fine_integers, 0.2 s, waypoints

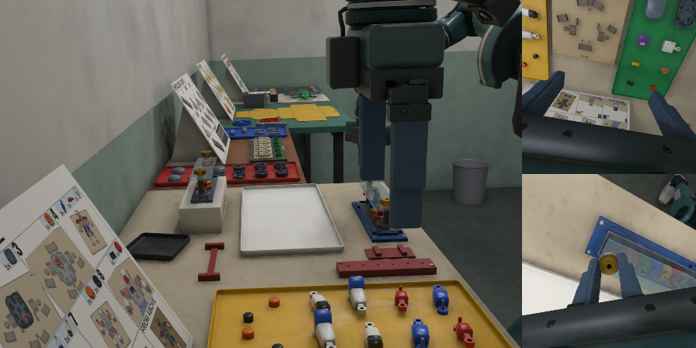R 289 -458 87, 0 0 -100, -64 77 0, 23. L 426 375 305, 0 0 -100, 0 100 0, 110. Base. Camera 514 790 429, 2 -97 -26, -100 -1 -4
28859,-45838,8656,10734,-29470,36,2265,42575,37548,30533,-14,31411,8,11000,0,0,0

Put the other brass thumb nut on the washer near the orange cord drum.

28862,-45848,8745,10744,-29476,-5,3665,42562,37556,30519,-14,31411,5,11000,0,-25,-1
